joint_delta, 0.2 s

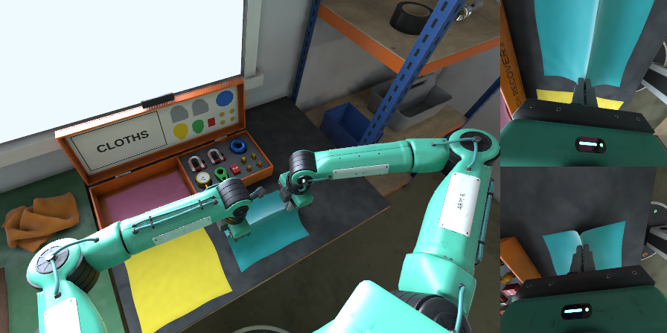R joints 109 61 -121 124 -90 73 -30, 468 -292 58, 0 1 -100, -100 -1 0, 2. L joints 81 7 -88 101 81 -92 4, 467 -92 58, 0 0 -100, -100 -1 0, 2. Torso joints 557. Base. Camera 167 63 842, 51 -32 -80, -47 -88 6

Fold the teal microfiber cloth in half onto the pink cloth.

R544501509501545531490499 L530501519506534481504499 B500500500
